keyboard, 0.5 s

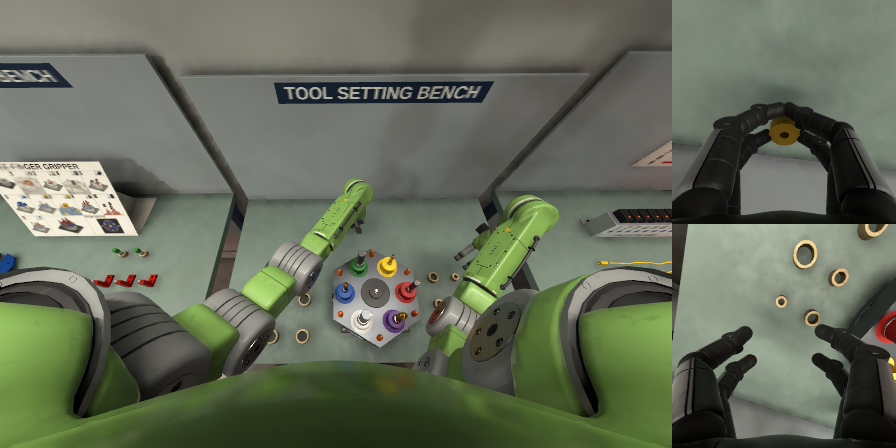R 442 687 272, 0 100 0, -87 0 -50, 67, tips 18 -41 147, 18 41 147, -18 41 147, -18 -41 147. L 57 793 464, -3 98 18, -98 0 -19, 0, tips 18 5 144, 18 -5 143, -18 -21 147, -18 22 147. Base. Head 0 60. Camera 871, 0 87 50, 100 0 0

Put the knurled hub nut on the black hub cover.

L> d54 r76 s67 q13
